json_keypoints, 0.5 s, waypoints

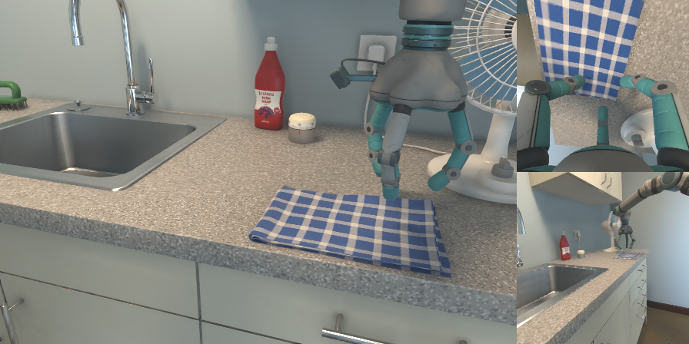R 580 -366 975, 0 0 -100, 94 -34 0, 72, tips 0 -47 178, 39 23 178, -39 23 178. Camera 11 -316 1202, 88 26 -39, 29 -96 1
{"arm": {"points": [580.1, -365.8, 1095.1, 536.5, -349.9, 975.3, 622.8, -381.6, 974.9], "thumb": [0.0, -46.9, 178.4], "index": [38.6, 22.6, 178.1], "middle": [-39.3, 22.9, 178.0]}}

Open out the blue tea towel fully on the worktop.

{"arm": {"points": [589.3, -380.1, 1098.0, 549.3, -375.7, 978.1, 629.2, -384.7, 978.0], "thumb": [0.0, -40.5, 177.7], "index": [32.1, 18.3, 177.5], "middle": [-33.4, 19.4, 177.3]}}
